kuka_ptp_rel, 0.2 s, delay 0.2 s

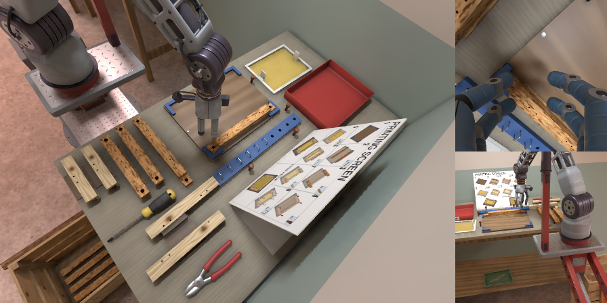R joints -25 27 110 1 43 -116, 755 223 919, 0 1 -100, -77 63 1, 39, tips 18 -28 146, 18 28 146, -18 28 146, -18 -28 146. Torso joints 380. Base. Camera 1036 -15 1505, -27 35 -90, 65 75 10

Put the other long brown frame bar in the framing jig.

PTP_REL {A1 2.04, A2 -1.64, A3 2.98, A4 0.23, A5 -1.57, A6 4.92}
